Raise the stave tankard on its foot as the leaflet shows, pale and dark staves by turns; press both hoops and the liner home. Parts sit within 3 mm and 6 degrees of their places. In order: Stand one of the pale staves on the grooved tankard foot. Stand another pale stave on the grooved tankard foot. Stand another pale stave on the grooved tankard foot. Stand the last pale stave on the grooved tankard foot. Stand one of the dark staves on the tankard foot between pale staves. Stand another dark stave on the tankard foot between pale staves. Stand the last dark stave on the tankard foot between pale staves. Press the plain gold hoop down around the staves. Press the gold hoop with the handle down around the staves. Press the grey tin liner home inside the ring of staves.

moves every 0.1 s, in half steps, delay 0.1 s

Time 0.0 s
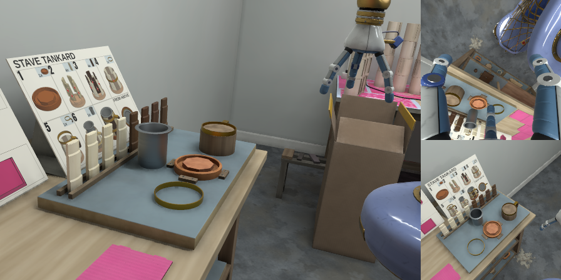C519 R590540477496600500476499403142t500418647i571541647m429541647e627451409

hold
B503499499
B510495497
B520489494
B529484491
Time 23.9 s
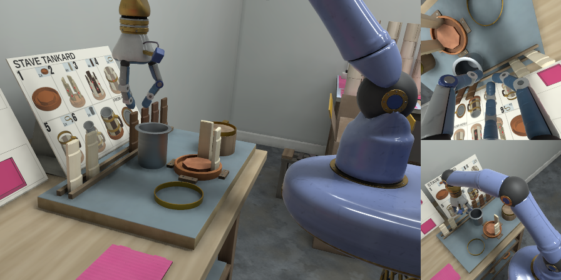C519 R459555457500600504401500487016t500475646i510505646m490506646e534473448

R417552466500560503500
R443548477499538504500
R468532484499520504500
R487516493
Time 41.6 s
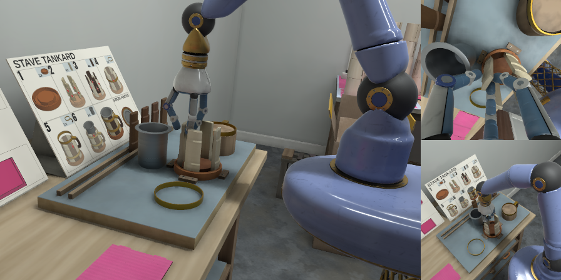C519 R489572477497600498595502467017t500473646i510506646m490505647e557461462

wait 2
R501498499
R504494498
R503486500
R501476501
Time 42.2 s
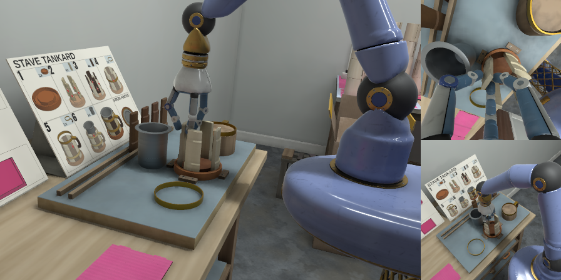C519 R490571476497600498595502468016t500475646i510506647m490505647e557461462

R500456503499504501500
R499444504499512501500
R489456509499532499500
R475476512499554499500
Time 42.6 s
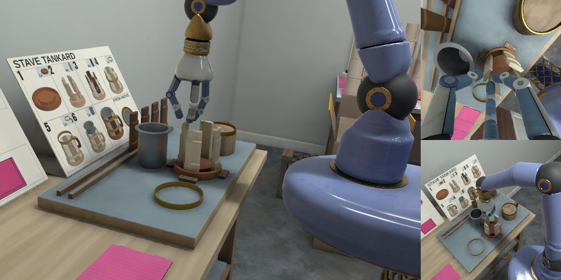C519 R490563477496600498593503464016t500475646i510506647m490505647e561458460

R464492518497576500500
R461498521497590500500
R458502524497596500500
R457502526497600500500
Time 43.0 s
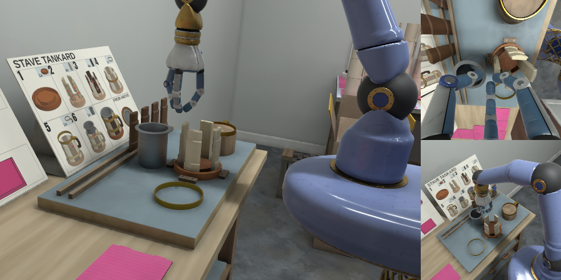C519 R485560481496600498563501422016t500475646i510506647m490505647e556461461

R456500524500600500500
R456498521500598500500
R454498520499598501500
R453498522499598501500
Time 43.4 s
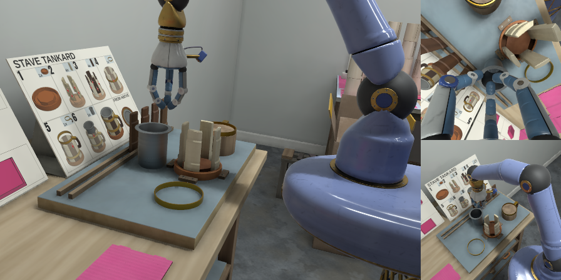C519 R477560485495600500495500400016t500475646i510506647m490505647e547466461

R454498523499600501500
R457500523500600500500
R458502521500598500500
R457502520499598501500
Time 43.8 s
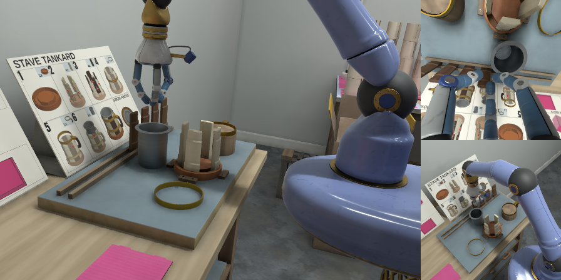C519 R468560488496600502429499430016t500475646i510506647m490505647e538472461

R458500524499598501500
R460502526500596500500
R464514521500586500500
R470526518500570500500
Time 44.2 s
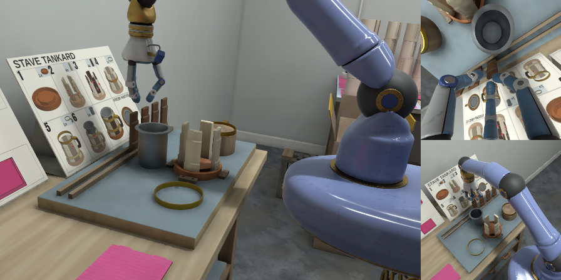C519 R458560491499600503400499494016t500475646i510506647m490505647e529480461

R481530512501546501500
R490528507501526501500
R497516503
R499508501
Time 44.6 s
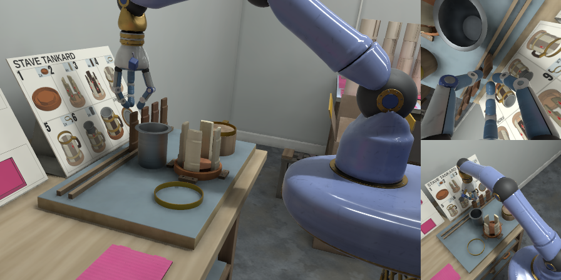C519 R453566493501600504405499531016t500475646i510506647m490505647e524487462

hold
hold
hold
R501514499e495502493
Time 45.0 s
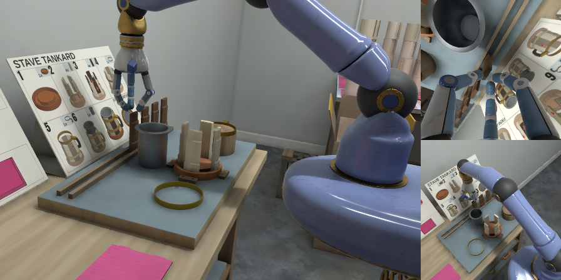C519 R452567493500600504405499532016t500475646i510506647m490505647e524487462

R503528497
R503530497
R501522499
R501512499
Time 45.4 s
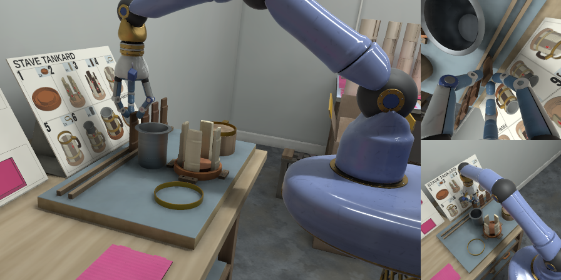C519 R453572493500600504405499532016t500475646i510506647m490505647e523488461

hold
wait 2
Rt500502500i500499500
R500500500t500508500
Rt500511500
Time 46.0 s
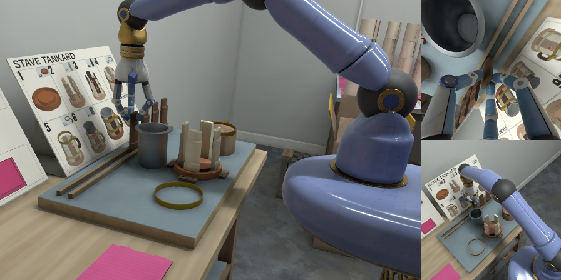C519 R453573492500600504405499532015t500477646i510506647m490505647e523488461

Ri499500500m501500499
R501492501t500504497i490494495m511493494
R501478501t500509493i481488487m520487487
R501446501t500514491i479486484m522486484
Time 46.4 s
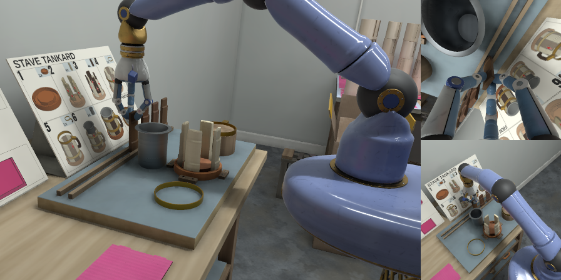C519 R453571493500600504405499532005t500482646i506504645m495504645e523488461

R504416498t500516491i480488485
R514390488500506500500t500517491i479489485m520488485
R529380478499514499500
R558384458499526499500
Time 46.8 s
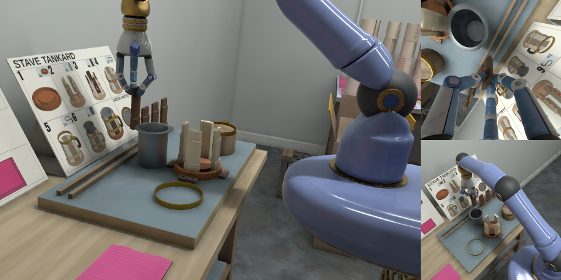C519 R455553491500600504406498535004t500482645i506503645m495503645e527483460

R586402443499538499500
R604434435499544499500
R611466434497548497500
R614486434497550497500
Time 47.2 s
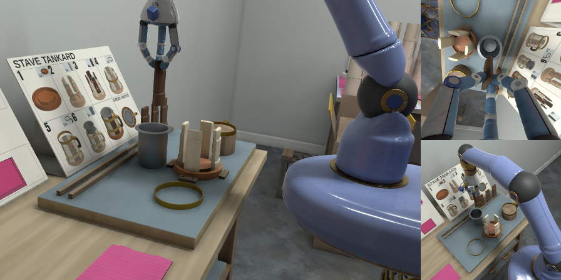C519 R472536479500600503419498559004t500482645i506503645m495503645e544465451

R616494433498550496500
R609498435498546496500
R595502441498542496500
R568518456498530496500
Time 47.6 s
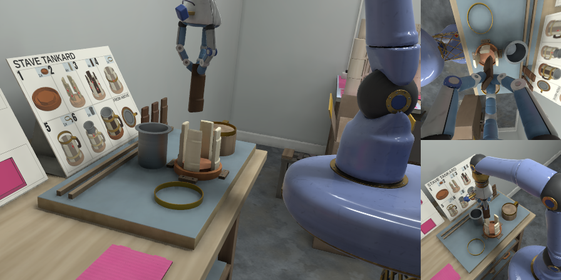C519 R495534465502600502444499583004t500482645i506503645m495503645e568454444

R541544473498520496500
R519580485
R510606493
R504612496500500500500
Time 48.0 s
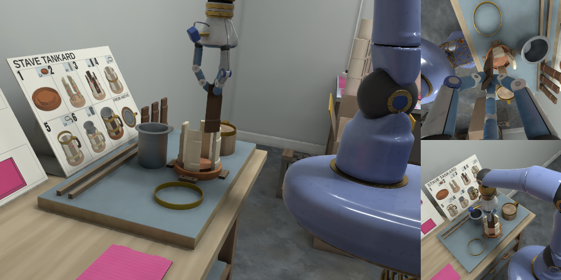C519 R502547460504600501455501589004t500482645i506503645m495503645e576452443

R503602497
R501568499
R500536500
R500518500
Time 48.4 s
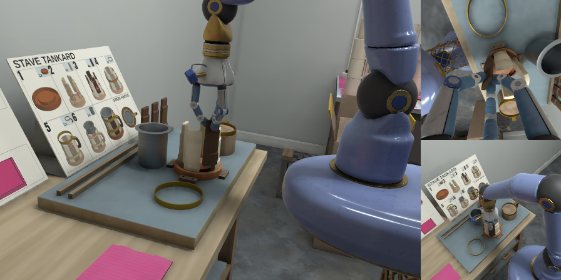C519 R502565460504600501455501589004t500482645i506503645m495503645e566454443

R499512499
hold
R500504500
hold
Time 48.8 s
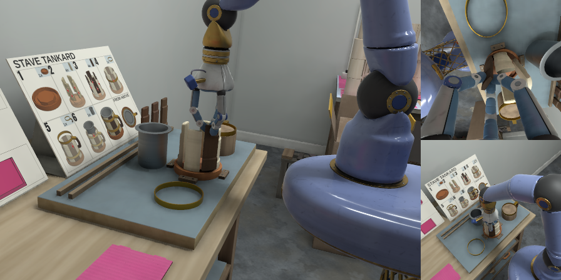C519 R502567459504600501455500589004t500482645i506503645m495503645e565455443

hold
hold
R499498501
R496498504500502500500
R496500507
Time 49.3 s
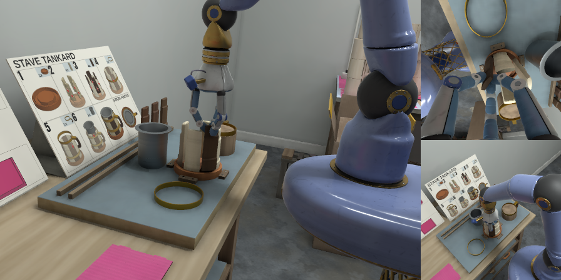C519 R502567460504600501455500589004t500482645i506503645m495503645e564455443

R495500509500502497500
R496504507
R497508503500502500500
R500510500
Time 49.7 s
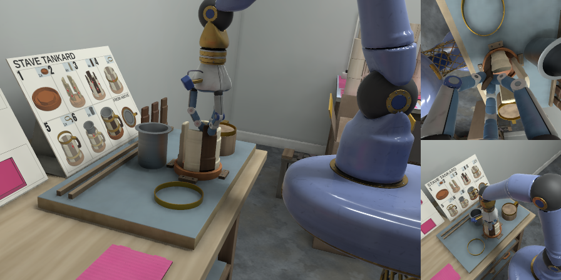C519 R501568461505600501456501590004t500482645i506503645m495503645e562456443

R500510500
R499512501
R499510501
R497508500
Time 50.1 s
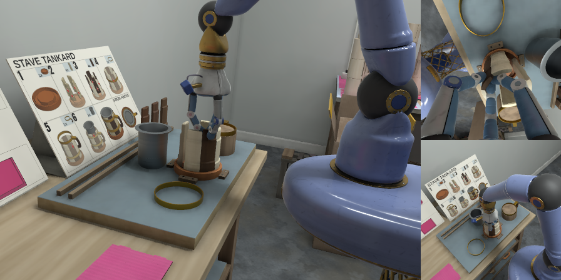C519 R501571461505600501457501590004t500482645i506503645m495503645e561456443

R499506499
hold
hold
hold
Rt500493500i505503502m495503502
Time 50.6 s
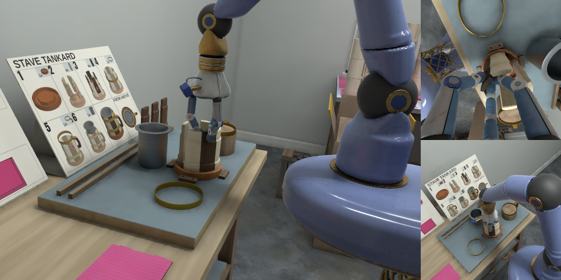C519 R501572461504600501457501590004t500482645i506503645m495503645e560457443

Rt500491500
Rt500491500i504503502m495503502
Rt500496500
Rt500502500
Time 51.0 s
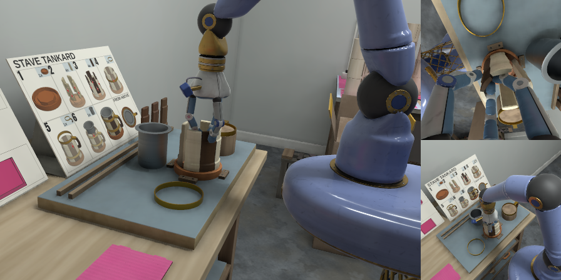C519 R501572461504600501457501590017t500473645i510505647m491505646e560457443

Rt500503501
hold
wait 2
R500500503
R499496504
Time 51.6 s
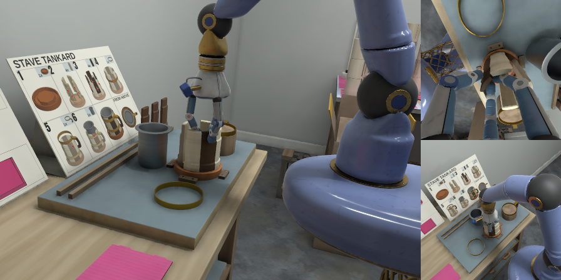C519 R501572461504600501457501590016t500475646i510506647m490506647e560457443

R499488504
R500478503
R503456503
R500438506500498500500
